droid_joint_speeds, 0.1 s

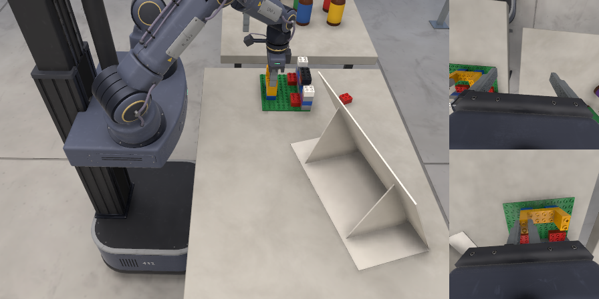R joints -39 59 -4 81 -15 54 46, 456 96 84, 0 0 -100, -1 100 0, 14. L joints 14 10 -3 114 -24 53 -2, 367 342 162, 0 0 -100, 0 100 0, 110. Torso joints 455. Base. Camera 328 -894 851, -2 67 -75, 100 3 0

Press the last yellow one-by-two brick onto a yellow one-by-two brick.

[0.00, 0.00, 0.00, 0.00, 0.00, 0.00, 0.00, 0.73, 0.00, 0.00, 0.00, 0.00, 0.00, 0.00, 0.00, 0.00, 0.000, 0.000, 0.000, 0.00]
